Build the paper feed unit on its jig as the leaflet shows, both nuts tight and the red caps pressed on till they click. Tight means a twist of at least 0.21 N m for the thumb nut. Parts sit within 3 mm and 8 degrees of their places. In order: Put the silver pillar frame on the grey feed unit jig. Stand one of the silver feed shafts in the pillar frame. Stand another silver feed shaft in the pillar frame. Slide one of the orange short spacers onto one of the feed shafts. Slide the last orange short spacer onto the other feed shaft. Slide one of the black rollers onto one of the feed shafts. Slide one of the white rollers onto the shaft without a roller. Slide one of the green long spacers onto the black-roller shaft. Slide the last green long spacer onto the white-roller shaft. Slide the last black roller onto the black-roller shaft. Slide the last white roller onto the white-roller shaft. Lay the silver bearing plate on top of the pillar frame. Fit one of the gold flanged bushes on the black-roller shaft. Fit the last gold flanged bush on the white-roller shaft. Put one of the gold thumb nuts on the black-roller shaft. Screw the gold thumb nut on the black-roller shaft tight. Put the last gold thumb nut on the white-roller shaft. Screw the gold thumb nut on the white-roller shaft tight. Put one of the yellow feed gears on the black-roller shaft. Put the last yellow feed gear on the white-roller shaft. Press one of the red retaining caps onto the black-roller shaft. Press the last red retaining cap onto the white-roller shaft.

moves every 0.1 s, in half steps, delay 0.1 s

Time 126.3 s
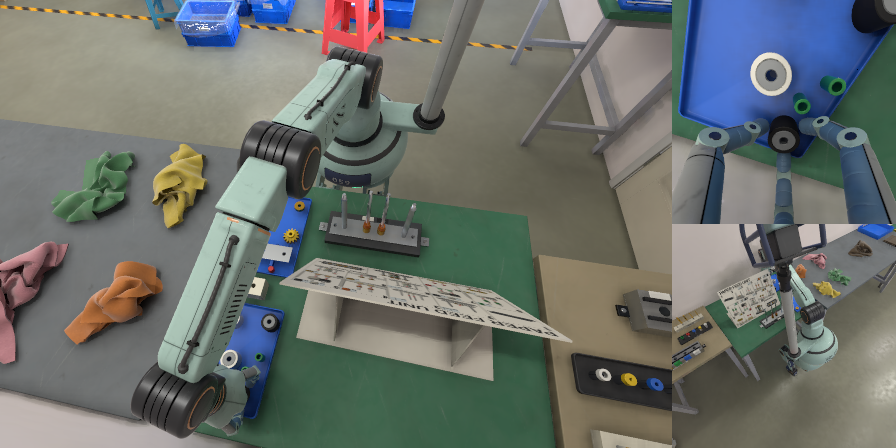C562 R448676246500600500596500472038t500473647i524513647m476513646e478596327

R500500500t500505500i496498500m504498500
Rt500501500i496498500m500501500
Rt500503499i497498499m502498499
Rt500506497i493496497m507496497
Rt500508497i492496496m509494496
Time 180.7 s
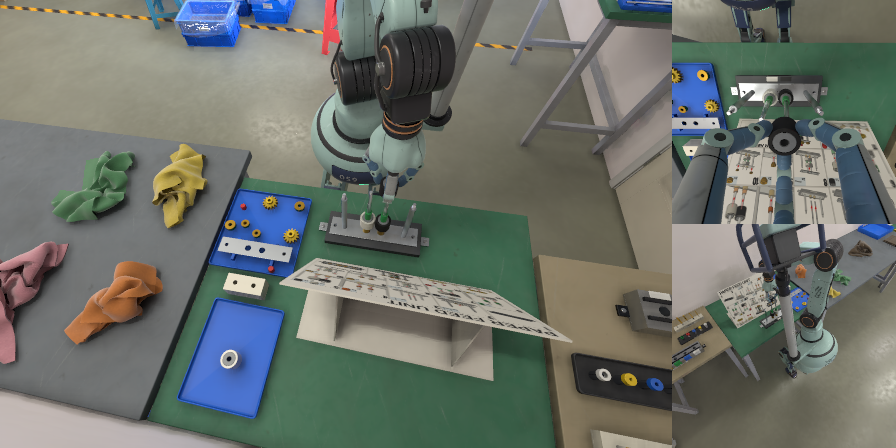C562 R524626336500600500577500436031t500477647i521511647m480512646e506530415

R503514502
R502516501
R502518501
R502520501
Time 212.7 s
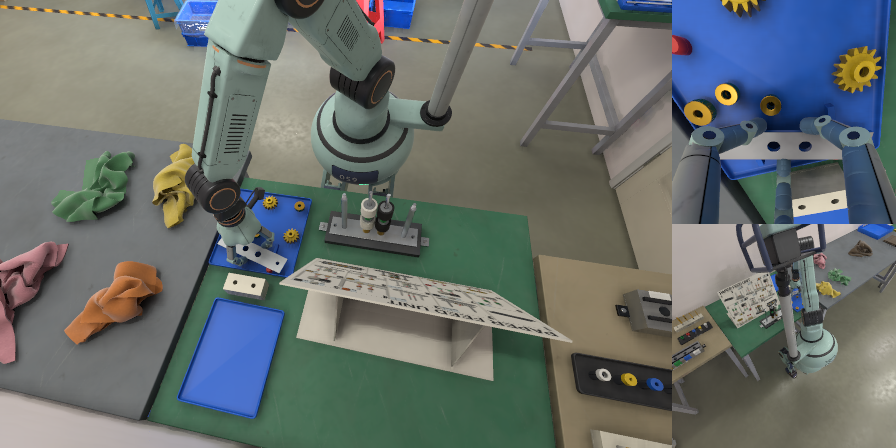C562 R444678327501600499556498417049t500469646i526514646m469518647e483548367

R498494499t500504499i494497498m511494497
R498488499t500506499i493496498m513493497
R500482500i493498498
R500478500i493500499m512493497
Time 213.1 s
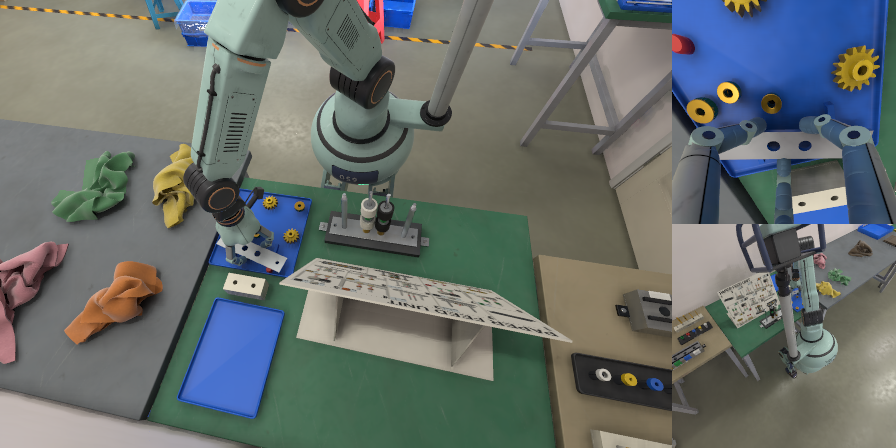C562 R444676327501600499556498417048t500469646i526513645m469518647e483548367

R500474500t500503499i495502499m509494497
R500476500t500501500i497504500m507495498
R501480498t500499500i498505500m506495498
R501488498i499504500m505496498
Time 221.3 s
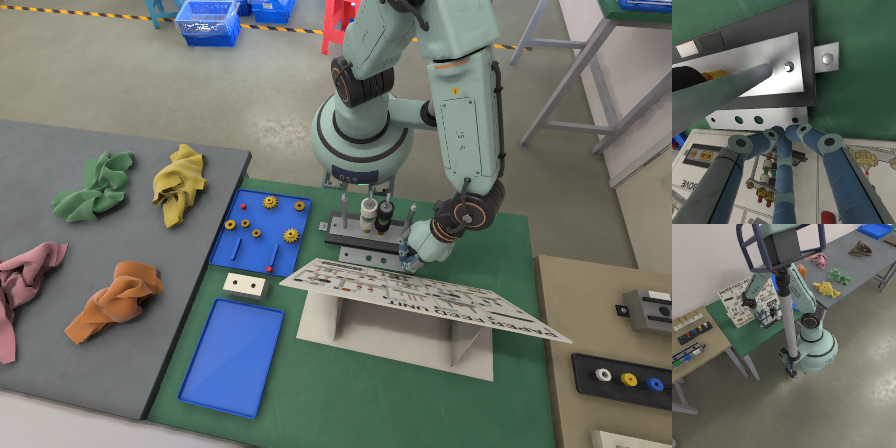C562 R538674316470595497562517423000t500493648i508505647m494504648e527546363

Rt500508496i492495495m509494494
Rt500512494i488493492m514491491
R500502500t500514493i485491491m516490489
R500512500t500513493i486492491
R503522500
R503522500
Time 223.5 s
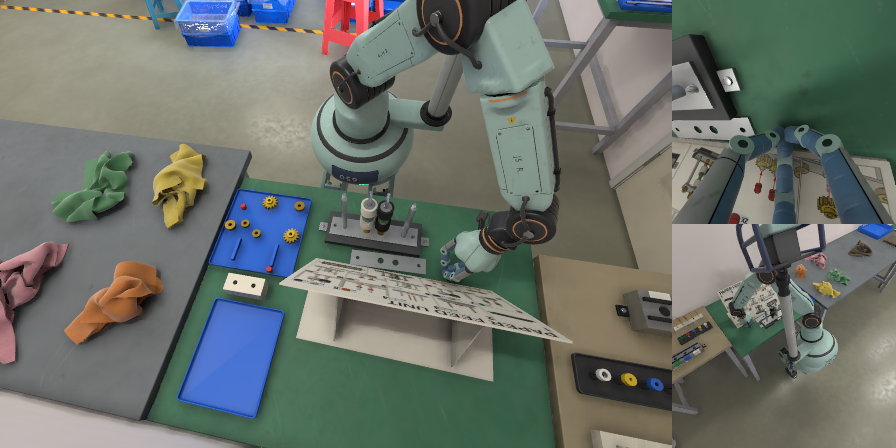C562 R564679313469595497562518423000t500494647i506504646m495504647e541555356

R543498499
R544500500
R543500501
R544502504
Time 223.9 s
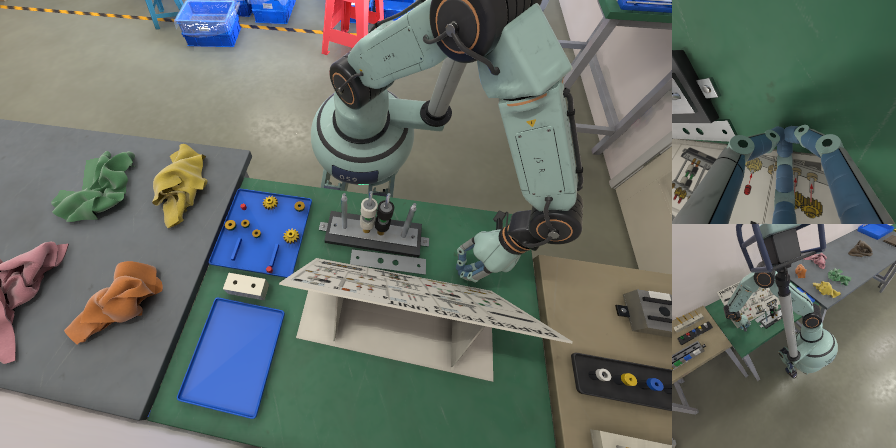C562 R573679313469595497562518423000t500494647i506504646m495504647e546558356

R543502506
R542502510
R543500511
R542500513
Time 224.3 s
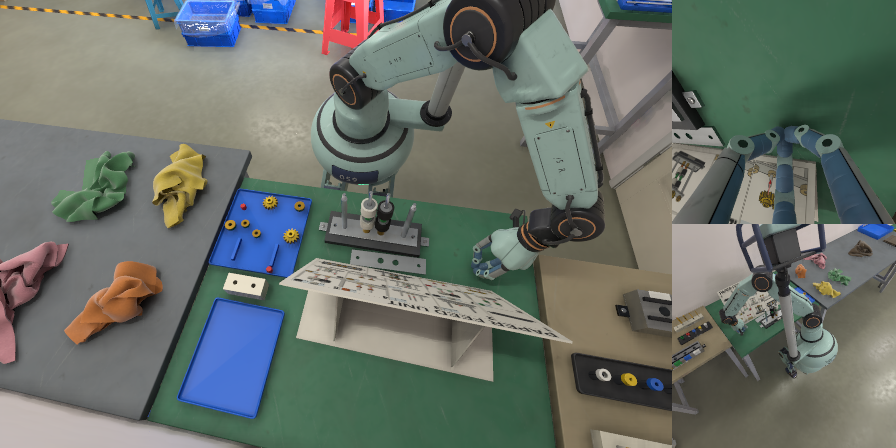C562 R583679314469595497562517423000t500494647i506504646m495504647e552561356

R540502516
R538500520
R536500526
R533500529
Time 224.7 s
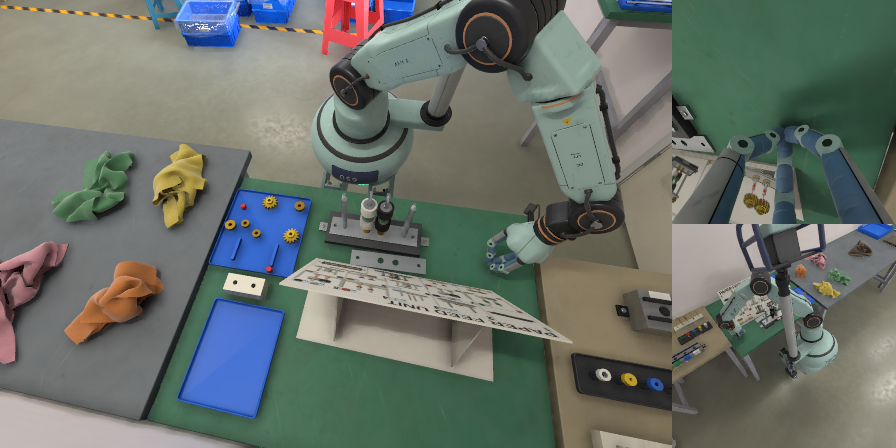C562 R591679318469595497562517423000t500494647i506504646m495504647e557563358

R533498529
R531498529
R531498529
R526498526
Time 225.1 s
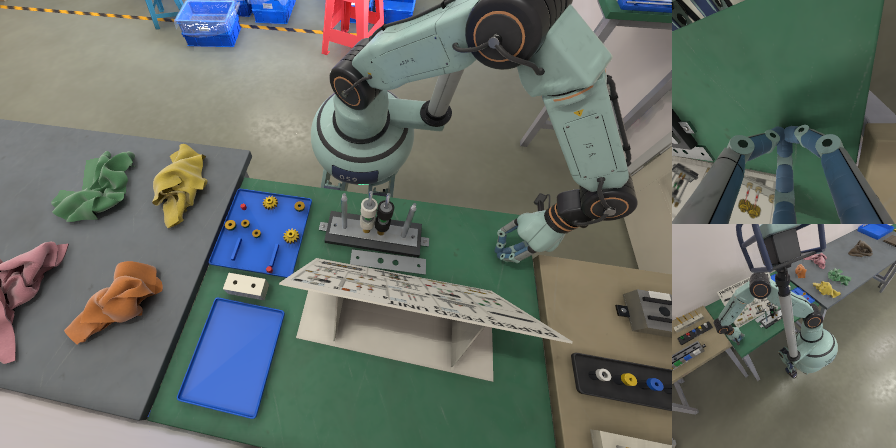C562 R599679325469595497562517423000t500494647i506504646m495504647e561563360

R518498520
R507500510
R502500504
hold
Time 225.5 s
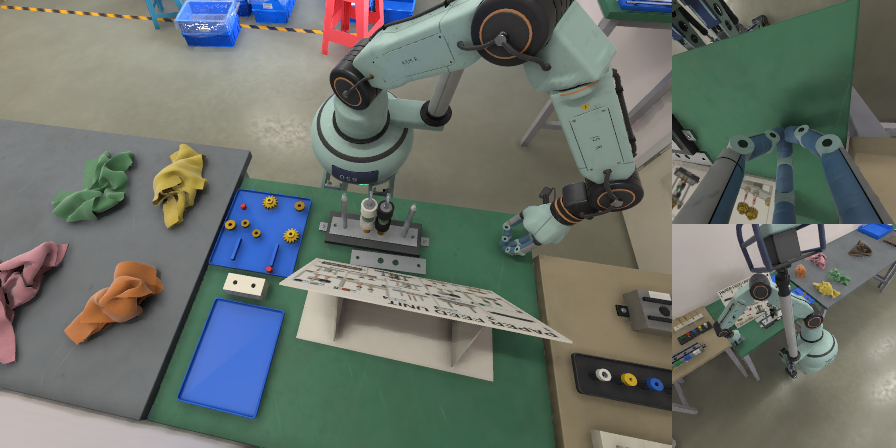C562 R602679328470595497562517423000t500494647i506504646m495504647e563563362

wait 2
R492482497498508496500
R482464494494518491500
R467462491492532487500
R455470487490542483500
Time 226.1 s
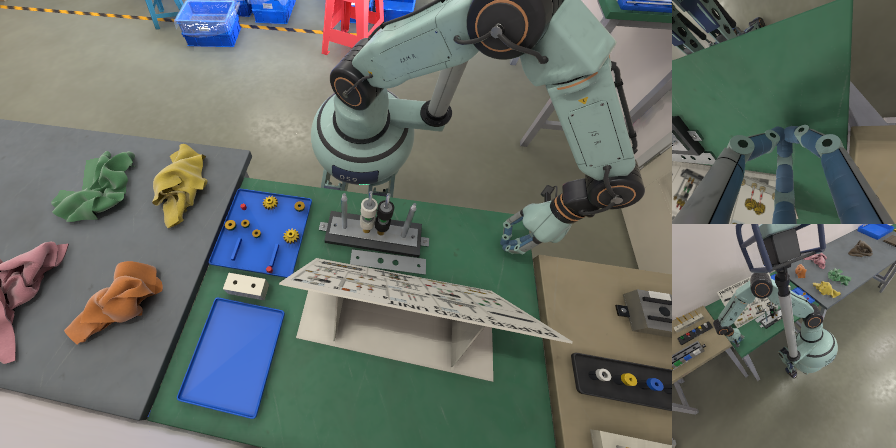C562 R600675328472596497557514419000t500494647i506504646m495504647e559560363

R452478485490546480500t500508495i490494494m511493492
R453482483491548479500t500500498i498499498m502498497
R456488483492548480500t500494499i503502500m495501499
R458492482494548481500i504502500m495502499
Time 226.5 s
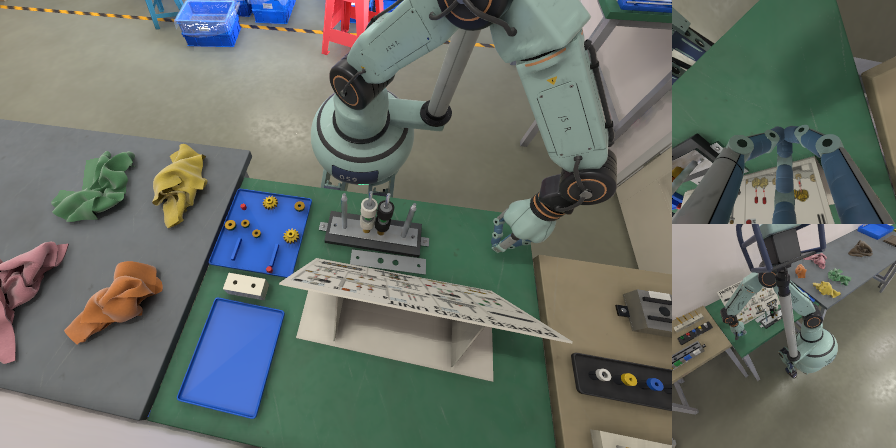C562 R591670325486599497527501404000t500493647i507504646m494504647e546551365

R457494481497548480500t500496500
R454496485500548480500
R453498486500548480500
R452498488501548478500
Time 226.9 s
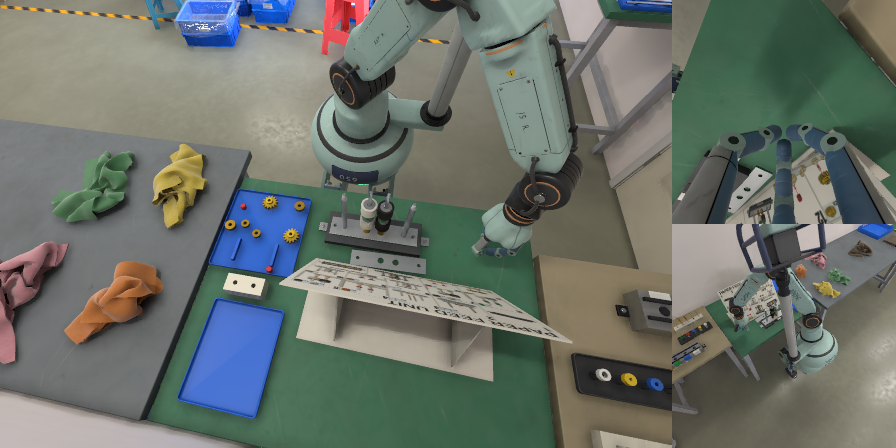C562 R581668321499600497491497400007t500488646i510506646m490506646e536546366

R455498487504548481500
R453500486505548479500
R451502487507546480500
R443502486507546480500
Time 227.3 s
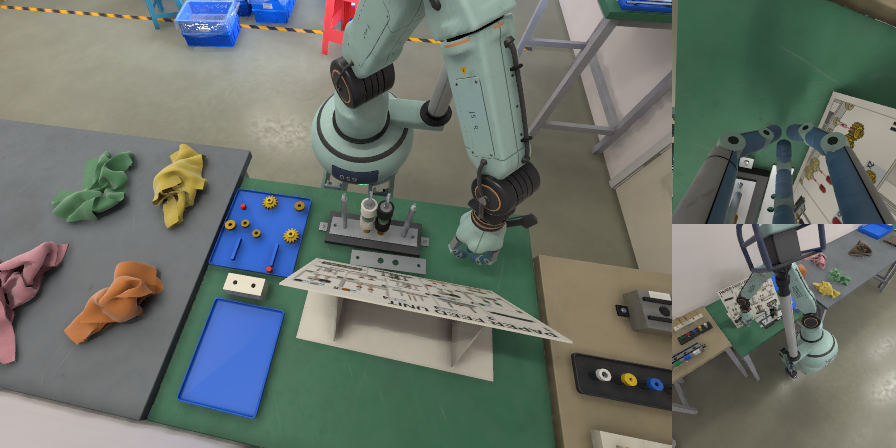C562 R572668318514599497456503410008t500488647i511506646m490506646e527543368

R439504488508542481500
R431506493509536484500
R422510496506522492500
R418512498
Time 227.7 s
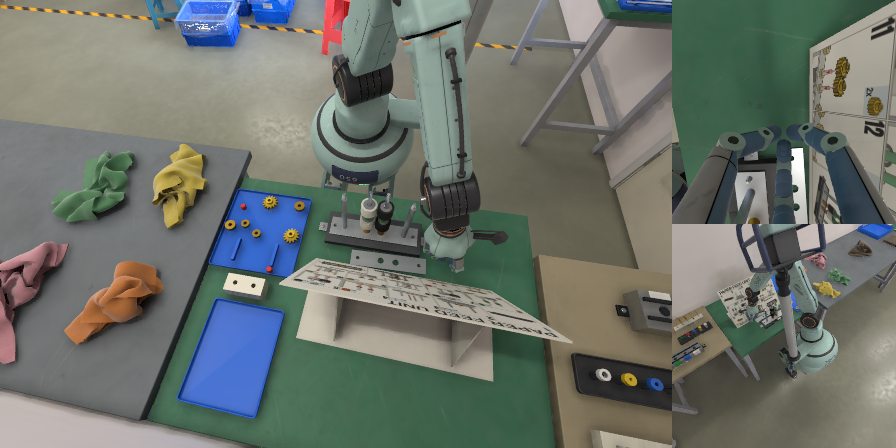C562 R558669316527596496431516429008t500488647i511506646m490506646e519542369

R419514503
R423516508
R438514507
R460510504
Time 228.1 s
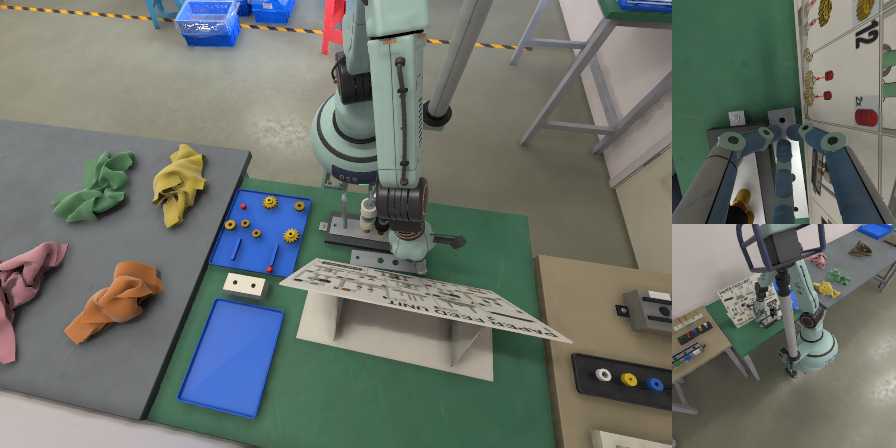C562 R541672316528596496429518431008t500488647i511506646m490506646e513541369

R478508504
R488506503
R496504502
hold
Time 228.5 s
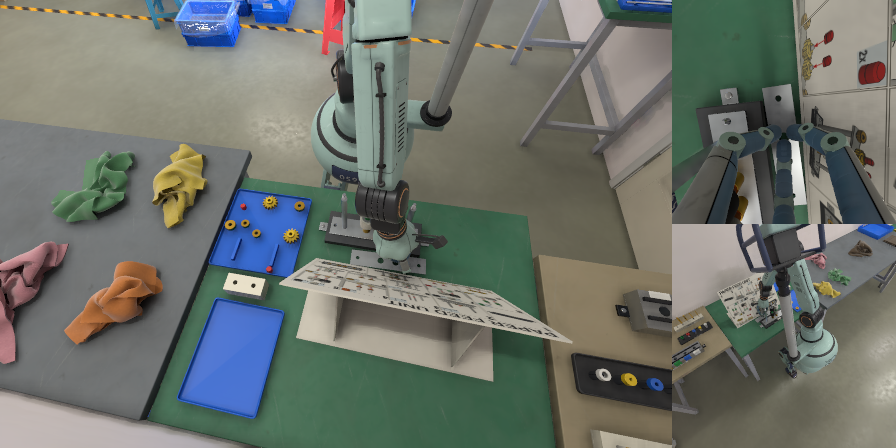C562 R535674317527596496429517431008t500488647i511506646m490506646e512542368

hold
hold
hold
R500512500
R500522500
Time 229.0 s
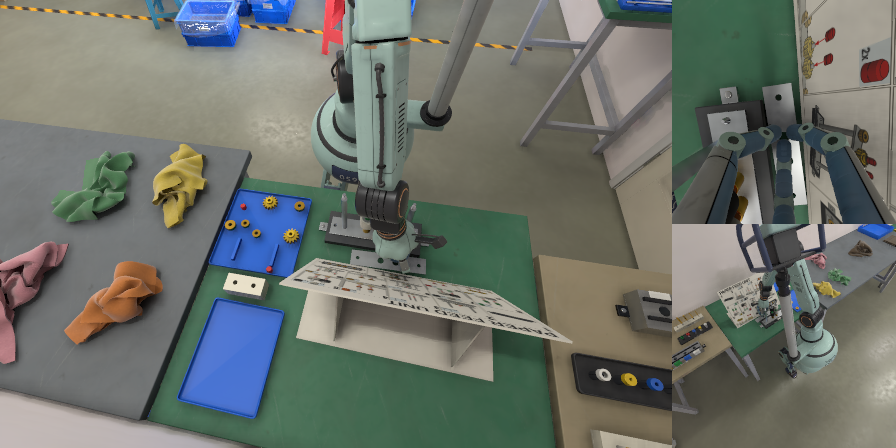C562 R535674317527596496429517431008t500488647i511506646m490506646e512542368

R500524500
R502520501
R500514500
R501508498
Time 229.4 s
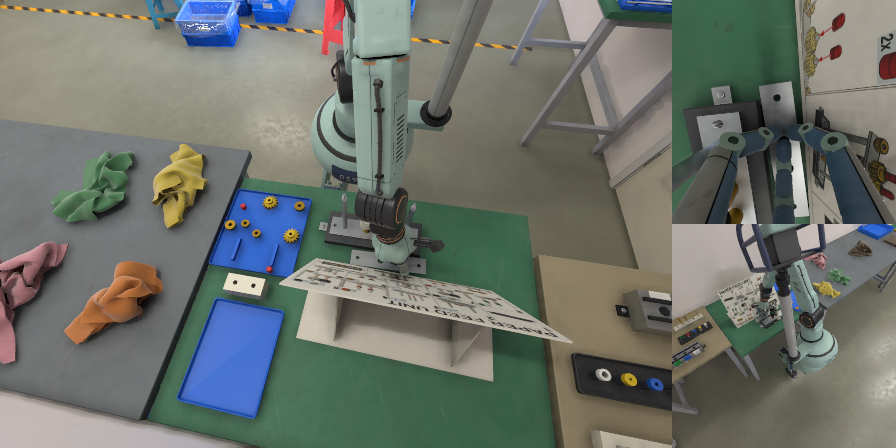C562 R535679317527596496429517431008t500488647i511506646m490506646e512544364

R511506498
R524504497
R531504498i502501502m500500501
R534506497i502502502
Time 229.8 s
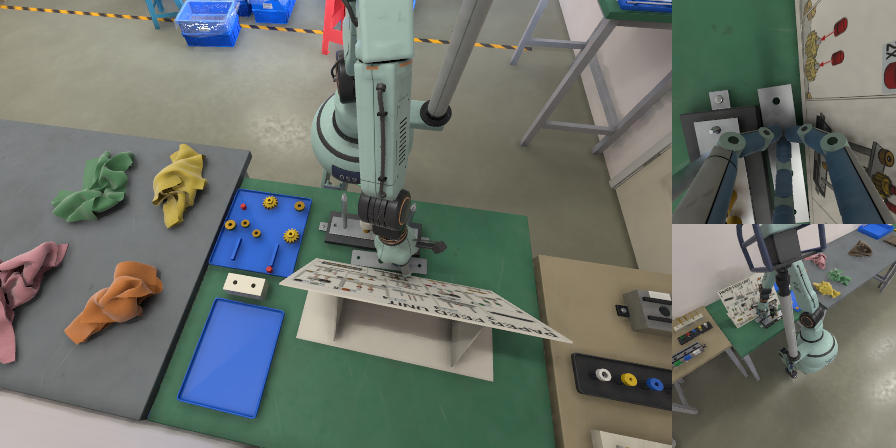C562 R537679317527596496429517431006t500488646i509505645m490506646e513544363

R533506494
R533506494i503502503
R535504493
R531504491i504503503m500501500
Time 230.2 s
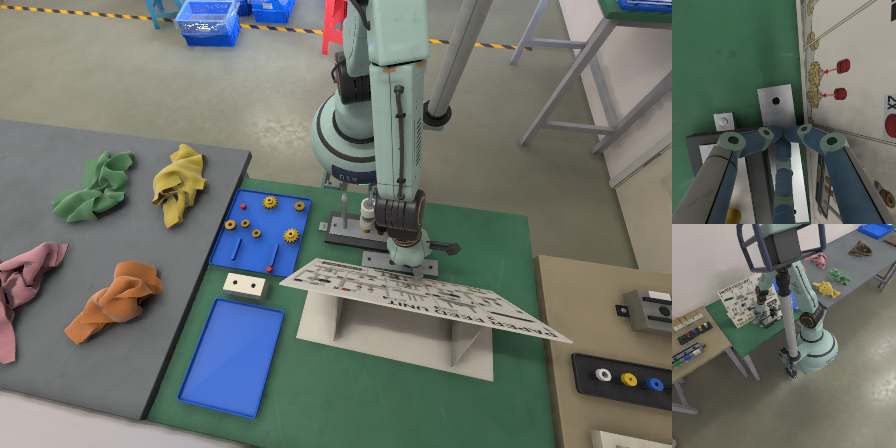C562 R544679316527596496429517431006t500488646i508505645m490506647e516545363

R527504493i505503503
R522504496
R514504500i506504503
hold
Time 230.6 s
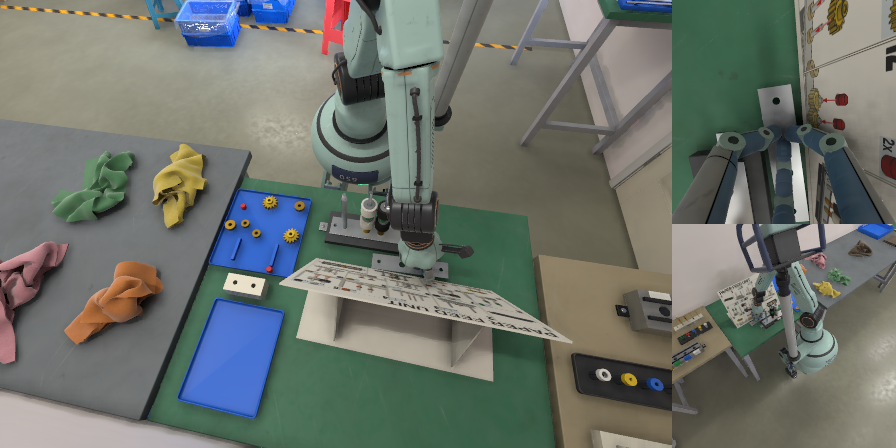C562 R549679314527596496429517431006t500488647i508505646m489506647e518546362

Ri506503503
Ri506503504
R504504498
R514506498i507503504m500499500
R527506497
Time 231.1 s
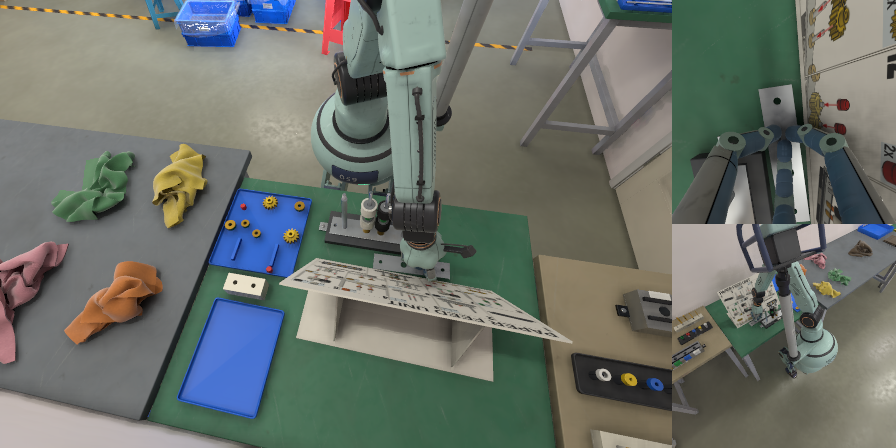C562 R550679314527596496429517431007t500488647i509506646m490507647e518546362

R538506495
R546506494i507504503
R551506495501500498500i507504503
R552508496i507504503
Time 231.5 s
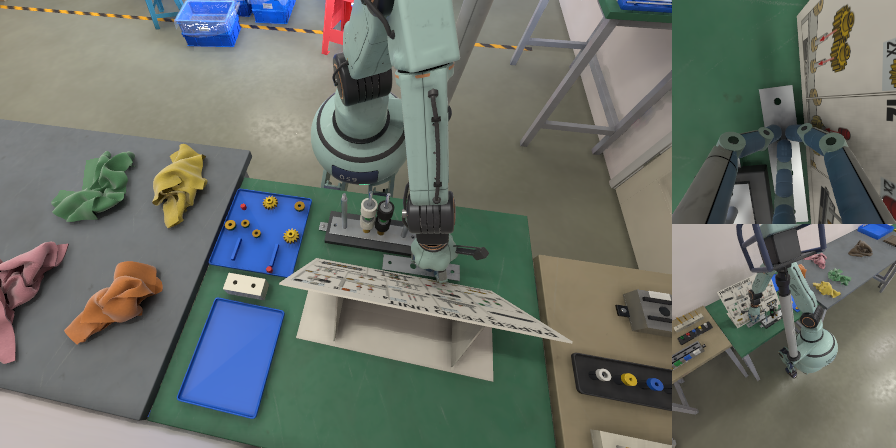C562 R557679313527596496429517431008t500488647i510505647m489507647e521547361

R551508495i507504503m501498499
R549508493
R548508495
R550506496i506505504
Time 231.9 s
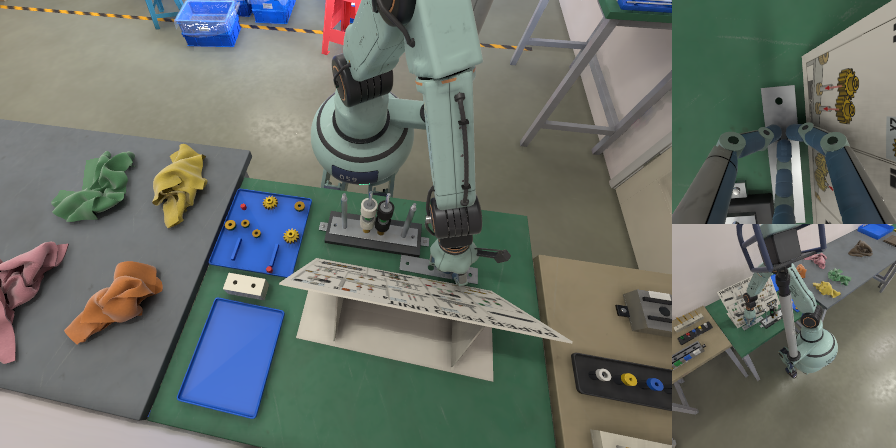C562 R567679312527596496429517431008t500488647i511505646m490506646e525549359

R551506497
R550506499m500499500
R549506503
R549506508
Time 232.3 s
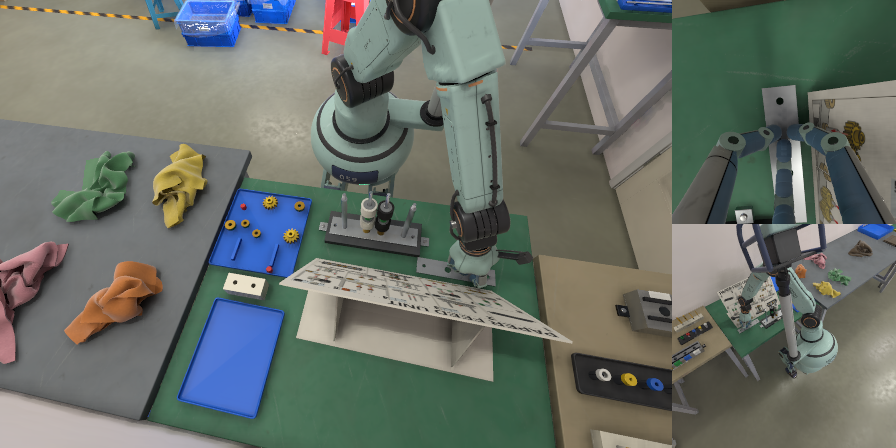C562 R577679311527596495429517432008t500488647i511507647m490506646e530550358

R544508517
R541508525i505502502
R533506533
R523506536i504500502
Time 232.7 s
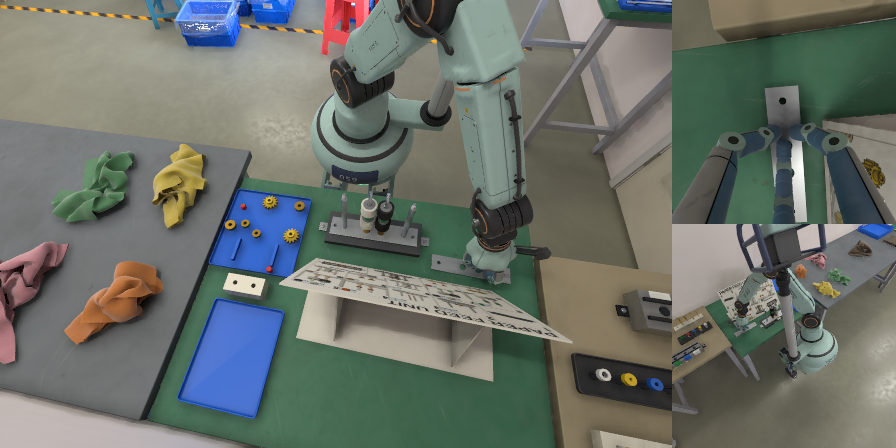C562 R586679314528596495429517431009t500488647i512509648m490506646e534551359

R516506533m500499501
R509506526i501499501m499499501
R504506518
R501506508i499499500
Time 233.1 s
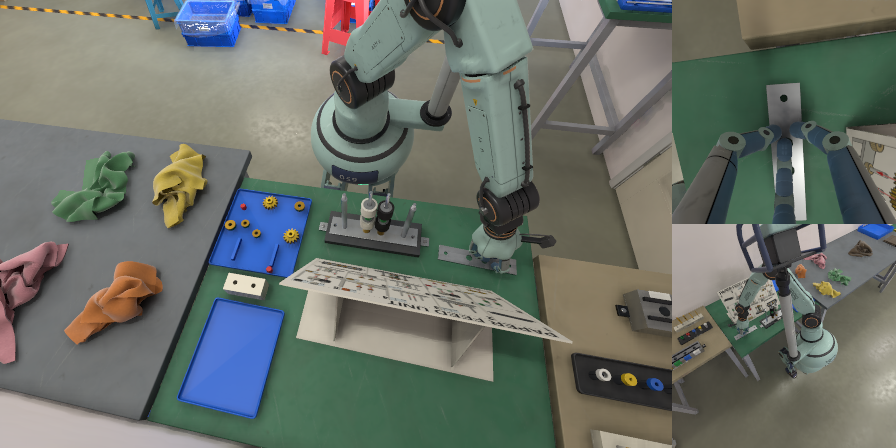C562 R590679320528596495429517431010t500488647i515508648m491506647e536550361

Ri497500500m498499500
Ri497500499m498500500
Ri496500499m499501500
Ri496501499m500501500
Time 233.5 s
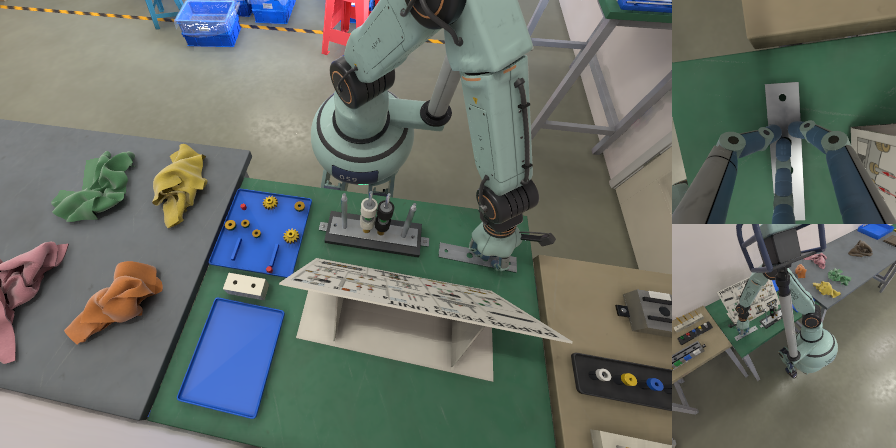C562 R590679320528596495429517431009t500488647i514506648m490505647e536550361

Ri496501499
Ri495501499
R500502503i495501499
R500488503500498503500i495501499
R500472503499494504500
R499470502497484508500i500499500
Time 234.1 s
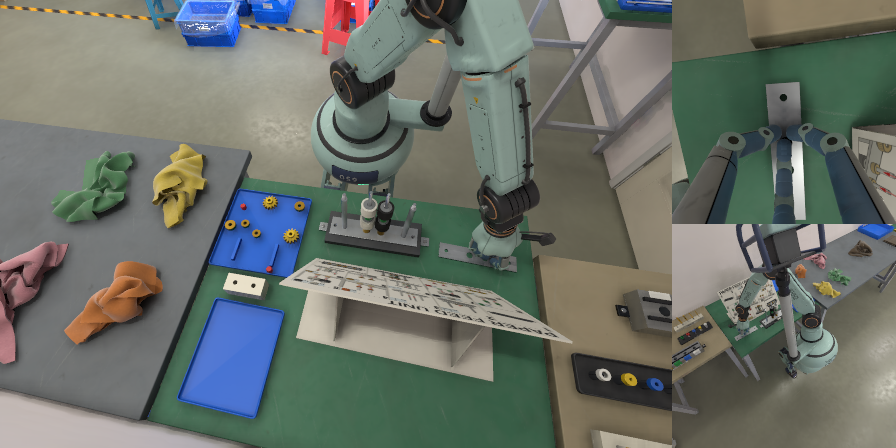C562 R590678321527596496430517431007t500488647i509506646m490506647e536549362

R494478498496474512500i502499500
R486482495496466519500
R479484495496460522500
R476486495496456522500
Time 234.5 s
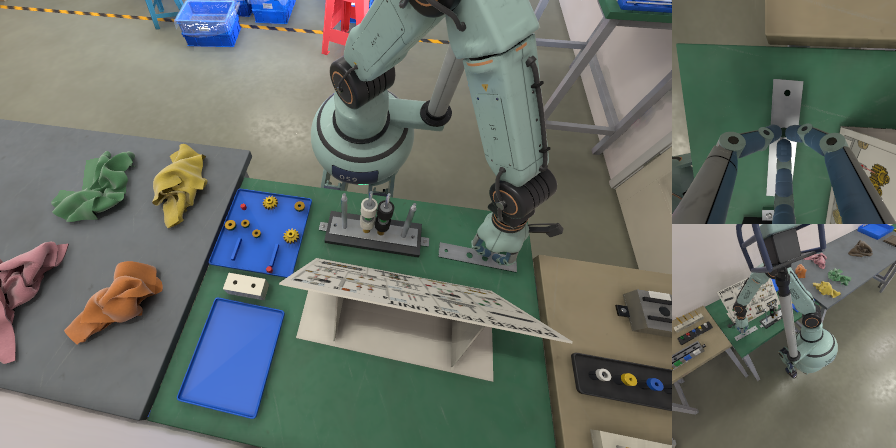C562 R588673320519598497442509419007t500488647i510506646m490506647e535547364

R480488498498458520500
R487494498498466516500
R492500497501476513500
R497504498501482508500
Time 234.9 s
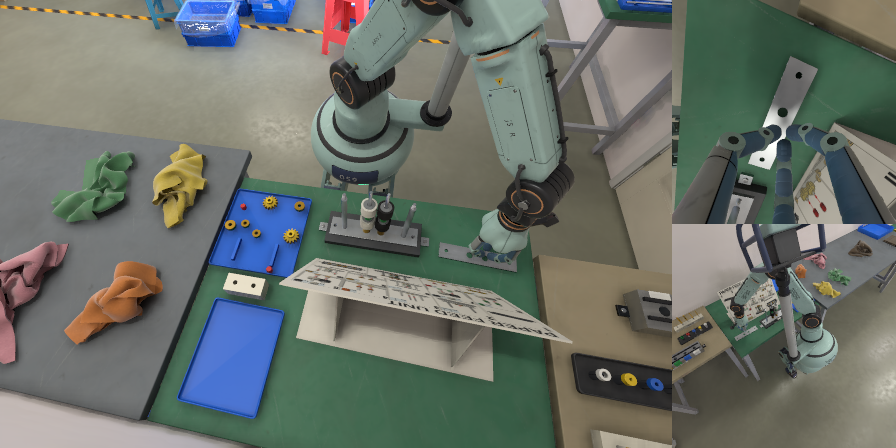C562 R584670320505600499468501405007t500488647i510506646m490506647e536547365

R498502499501488506500
R498500499499494504500
R500500500
hold
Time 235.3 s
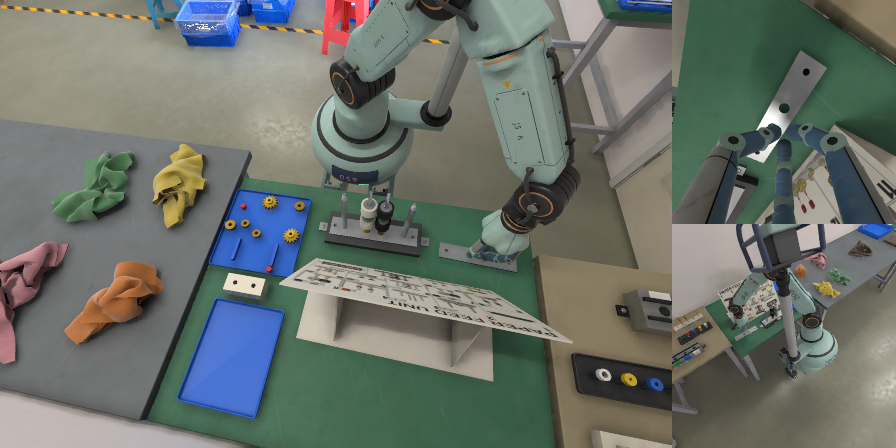C562 R583671319500600499477500403007t500488647i510506646m490506647e538548364

hold
hold
Rt500490504i509505504m491505504
Rt500468507i529517507m472516507
Rt500449505i548528504m452528504
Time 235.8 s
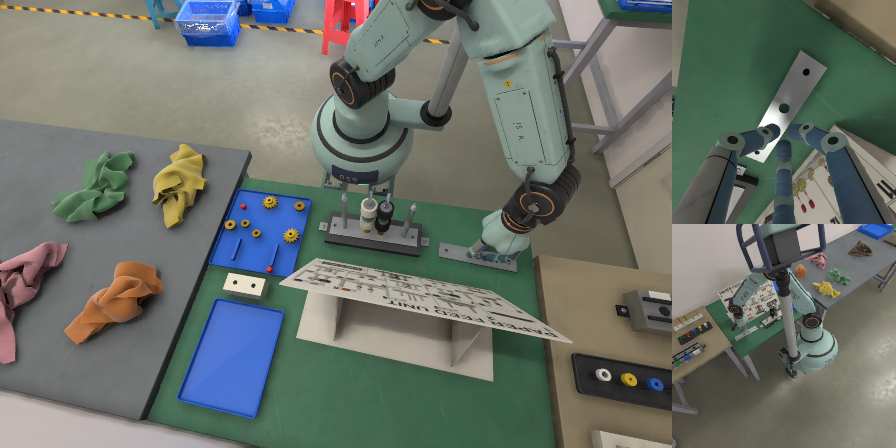C562 R583671320500600499477499403017t500483649i514508648m486508649e538548364

Rt500447499i551530497m449530497
Rt500459493i537522493m462522493
Rt500477493m480511493
hold
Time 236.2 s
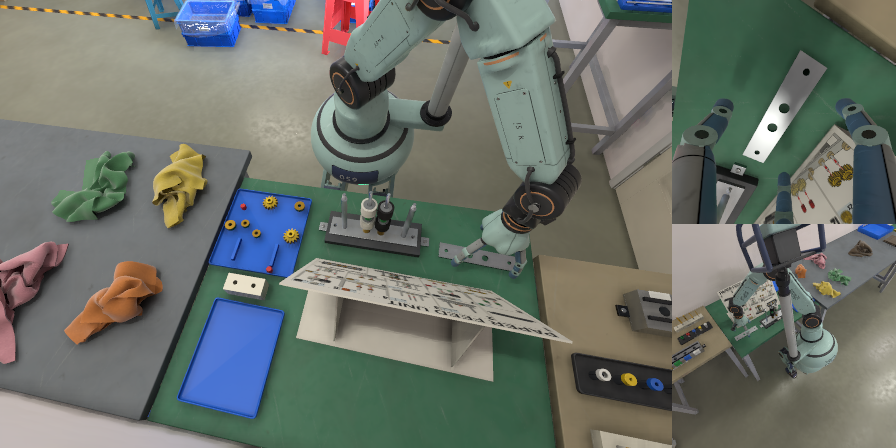C562 R583671320500600499477499403137t500424649i566538649m434539649e538548364

hold
hold
R498504499t500503500i497498500m503498500
R498510499t500515500i490494500m511494500
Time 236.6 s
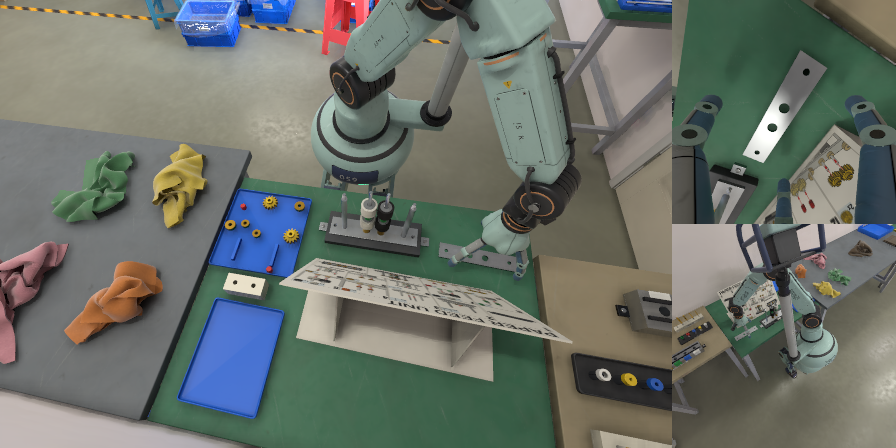C562 R583671319500600499477499403142t500418646i570541647m429541647e538548364

R500514500t500513500i490494500
R500516500t500510500i491494500m509495500
R500516500t500506500i491494500m509495500
R502514501i490494500m510494500
